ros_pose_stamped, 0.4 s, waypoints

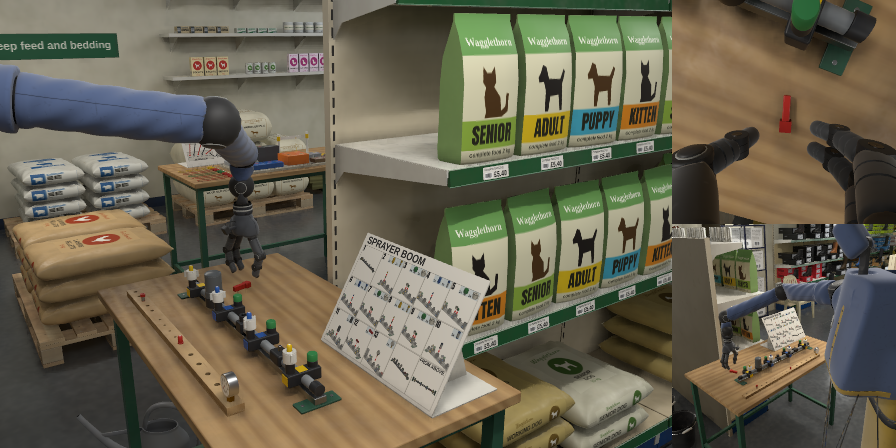R 764 -602 915, -1 0 -100, 46 89 0, 64, tips 0 -44 177, 15 43 178, -15 42 178. Base. Camera -947 -1317 1584, 93 23 -28, 24 -97 -1
pose: {position: {x: 0.7639, y: -0.6017, z: 0.9148}, orientation: {x: -0.238, y: -0.971, z: 0.001, w: 0.003}}
gripper: {position: 0.0641}
thumb: {thumb_x: 0.0000, thumb_y: -0.0439, thumb_z: 0.1767}
index: {index_x: 0.0152, index_y: 0.0429, index_z: 0.1780}
middle: {middle_x: -0.0152, middle_y: 0.0425, middle_z: 0.1783}
base: {forward: 0.0000, left: 0.0000, turn_left: 0.000}

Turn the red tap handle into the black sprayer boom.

pose: {position: {x: 0.7646, y: -0.6013, z: 0.8997}, orientation: {x: -0.238, y: -0.971, z: 0.001, w: 0.001}}
gripper: {position: 0.0642}
thumb: {thumb_x: 0.0000, thumb_y: -0.0440, thumb_z: 0.1767}
index: {index_x: 0.0152, index_y: 0.0426, index_z: 0.1779}
middle: {middle_x: -0.0152, middle_y: 0.0428, middle_z: 0.1783}
